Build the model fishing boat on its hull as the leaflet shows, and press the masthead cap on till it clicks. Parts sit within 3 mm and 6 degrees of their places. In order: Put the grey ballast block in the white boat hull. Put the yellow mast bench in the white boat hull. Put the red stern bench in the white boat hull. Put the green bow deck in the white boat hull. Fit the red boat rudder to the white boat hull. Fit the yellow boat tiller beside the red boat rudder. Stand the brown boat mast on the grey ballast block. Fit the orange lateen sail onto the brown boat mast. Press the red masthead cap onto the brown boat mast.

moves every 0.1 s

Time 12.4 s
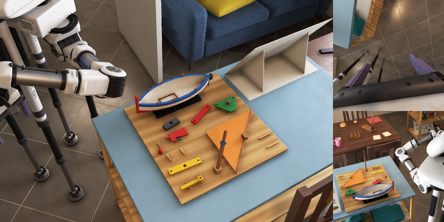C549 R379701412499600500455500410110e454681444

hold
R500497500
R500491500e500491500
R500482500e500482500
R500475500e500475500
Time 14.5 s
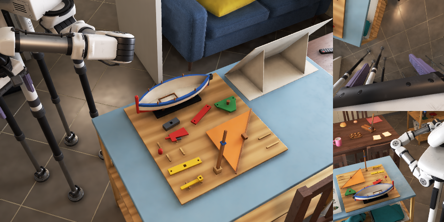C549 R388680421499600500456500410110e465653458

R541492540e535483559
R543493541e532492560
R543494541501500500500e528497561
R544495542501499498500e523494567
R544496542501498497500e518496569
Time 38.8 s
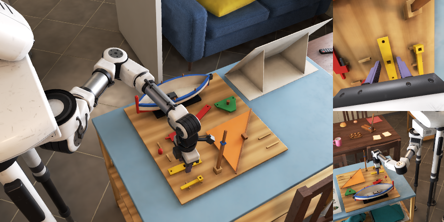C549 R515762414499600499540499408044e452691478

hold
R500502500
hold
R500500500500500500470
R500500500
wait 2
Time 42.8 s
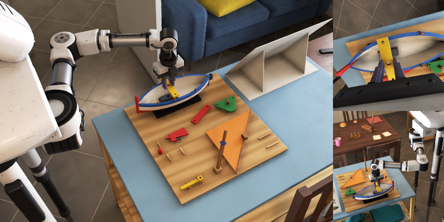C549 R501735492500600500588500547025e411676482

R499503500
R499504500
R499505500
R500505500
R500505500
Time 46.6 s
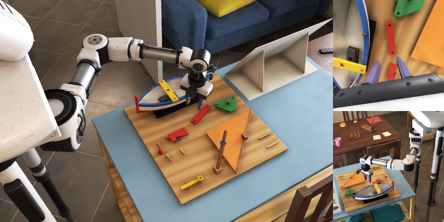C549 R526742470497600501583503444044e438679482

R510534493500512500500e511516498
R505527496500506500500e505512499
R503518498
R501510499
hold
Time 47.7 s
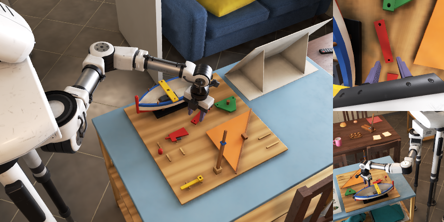C549 R528757468497600502579503438044e441687481

R500515501
R500513501
R499509501
R499506500
hold
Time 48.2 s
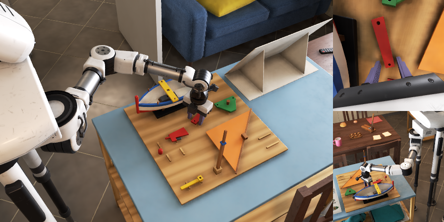C549 R528762469497600502579504438044e441690481

R500501500
R500500500500500500470
hold
R500501500
hold
hold
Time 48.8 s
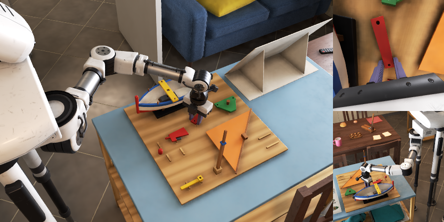C549 R528763469497600502579503438026e441690481

hold
hold
hold
R501489500e499490501
R502477500
R507463502500497500500
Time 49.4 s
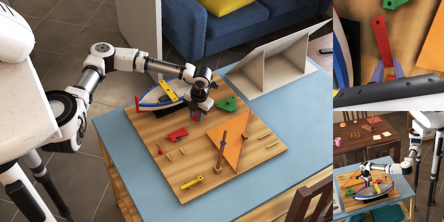C549 R529757469497600502579503439025e441687481

R512456505500492500500
R520452511500485499500
R524453516500478499500e521476495
R524460522500472500500e521478494
R520468526500468500500e518483494
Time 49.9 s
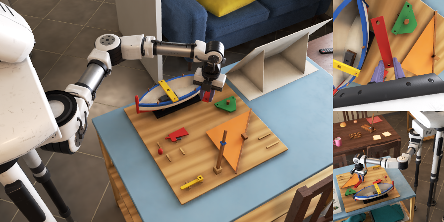C549 R539735477497600500595503470025e449677480

R509479527500466500500e509488496
R498486527500466500500
R486493526501467500500
R478498524501468500500
R474506520500472500500
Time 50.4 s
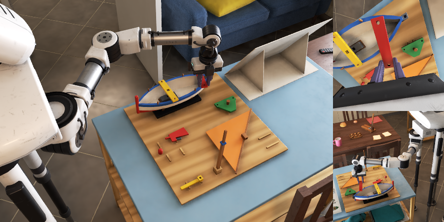C549 R534730490497600499596503527025e447674480

R475510516500477500500
R481512511500484500500e481502504
R488511507500490501500
R494507504
R498503501500499500500
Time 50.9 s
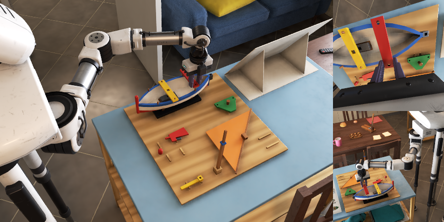C549 R527735494496600498588504547025e440676481

hold
hold
hold
R501501500
R501502500500499500500
R501503500
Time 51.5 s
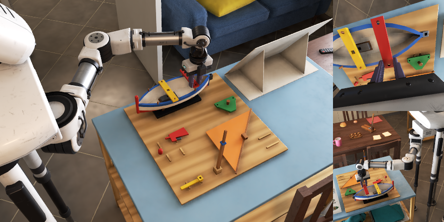C549 R527735494497600498588504547025e440676482

R500504500500499500500
R500504500500499500500
R500505500
R500505500
R500505500
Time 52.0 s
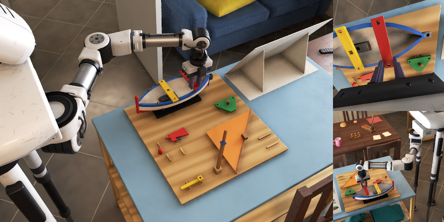C549 R528737494497600498588504548025e440677482

R500504500
R500503500
R500504500
R500504500
R500505500
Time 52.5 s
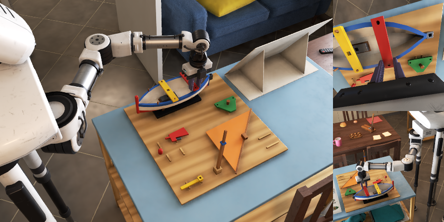C549 R527739494497600498588504548025e440678482

R500505500
R500505500
R500503500
R501502500
hold
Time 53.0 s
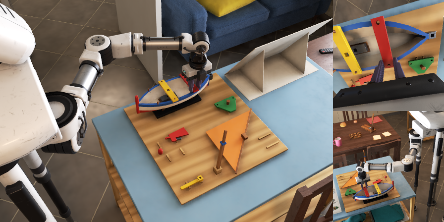C549 R528741494497600498588503548025e440679482

hold
hold
R500500500500500500515
hold
hold
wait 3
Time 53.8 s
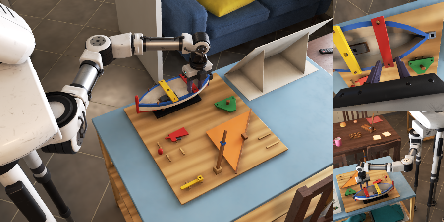C549 R528741494497600498588504548040e440680482

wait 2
R500491500e500492500
R502481499500499500500e501486499
R513472498500494500500
R525473496501489500494
R540477495501484499500
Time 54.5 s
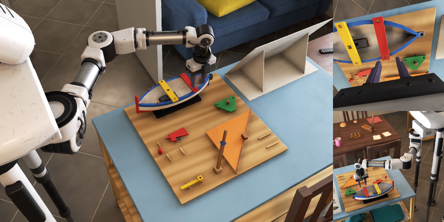C549 R533732493497600498584503555040e445674480

R548487494501481499500
R552500494501480499504e551500482
R551511494501481498500e549503480
R543523495501483498500
R534531496501486499500
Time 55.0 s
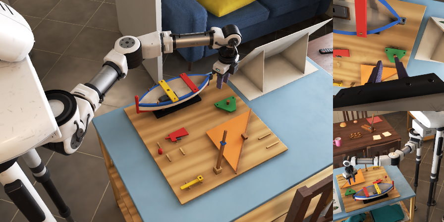C549 R556733490499600499562502579034e469675471

R524533498501490499500
R515531499501494499500
R507525500501497499500
R504518500
R502510500
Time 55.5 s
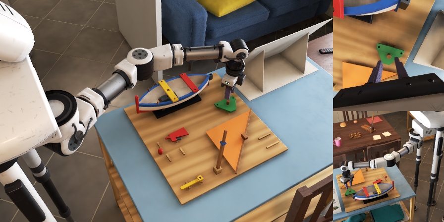C549 R564747489500600500553500585034e476683467

hold
hold
R499500500500499500500
hold
R500500500
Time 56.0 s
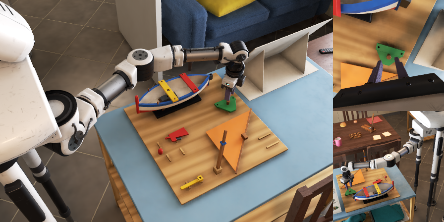C549 R564748489500600500552500585034e476683467

R500503501
R500509501
R500515501
R500519500
R500518500e501506499
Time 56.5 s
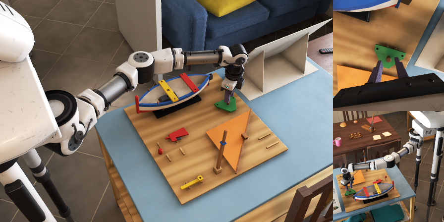C549 R564753490500600500552500585034e477686466

R500516500
R500512500
R500509500
R500505500
hold
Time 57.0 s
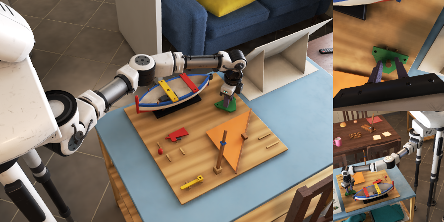C549 R564758490500600500553500585034e477688466

hold
R500500501500500500473
hold
hold
hold
